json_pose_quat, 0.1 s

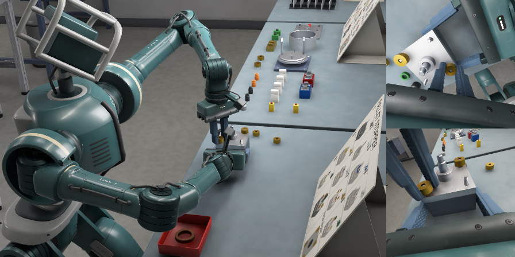R 397 218 28, -5 95 -29, 100 5 0, 84. L 366 216 72, 0 0 -100, -67 -74 0, 20. Base. Camera 798 -1342 943, -28 84 -46, 96 28 -7
{"right": {"position": [0.397, 0.218, 0.028], "rotation": [0.430, -0.555, -0.582, -0.410], "gripper": 0.084}, "left": {"position": [0.366, 0.216, 0.072], "rotation": [0.001, -0.932, 0.361, 0.002], "gripper": 0.020}, "base": [0.000, 0.000, 0.000]}

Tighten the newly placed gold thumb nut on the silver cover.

{"right": {"rotation": [0.429, -0.555, -0.582, -0.412], "gripper": 0.074}, "left": {"rotation": [0.001, -0.932, 0.363, 0.002], "gripper": 0.000}}
